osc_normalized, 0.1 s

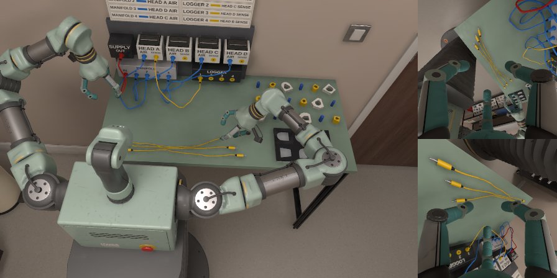R 397 -292 999, -1 54 -84, -1 84 54, 59, tips 0 -37 147, 33 18 147, -32 19 147. L 424 134 1169, 0 -18 -98, 100 1 0, 74, tips 0 44 147, 39 -22 147, -39 -23 146. Base. Camera -296 -197 2035, 53 -2 -85, 4 -100 5

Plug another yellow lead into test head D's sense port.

[0.000, 0.004, 0.001, 0.000, 0.000, 0.000, 0.17, 0.000, 0.000, 0.000, 0.000, 0.000, 0.000, 0.000, 0.000, 0.000, 0.000, 0.005, 0.000, 0.000, 0.000, 0.000, -0.04, 0.000, 0.000, 0.000, 0.000, 0.000, 0.000, 0.000, 0.000, 0.000, -0.021, -0.086, 0.007]
